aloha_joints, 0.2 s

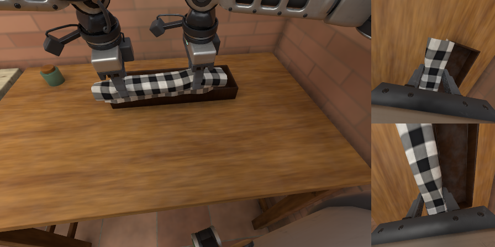R joints 98 43 -93 103 87 -87 -21, 475 -173 135, 17 -2 -98, 98 -13 18, 45. L joints 113 11 -112 84 -74 71 -30, 497 9 142, 17 -3 -98, 98 -13 18, 44. Torso joints 347. Base. Head -19 50. Camera 112 -25 415, 60 -21 -77, -32 -95 0
[1.967, 0.198, -1.959, 1.461, -1.293, 1.234, -0.525, 0.40, 1.714, 0.745, -1.623, 1.805, 1.518, -1.526, -0.374, 0.41, 0.347, 0.000, 0.000, 0.000, -0.329, 0.881]

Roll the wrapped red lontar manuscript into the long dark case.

[1.967, 0.198, -1.959, 1.460, -1.290, 1.237, -0.527, 0.31, 1.714, 0.745, -1.623, 1.807, 1.516, -1.527, -0.371, 0.32, 0.347, 0.008, -0.001, -0.021, -0.329, 0.880]
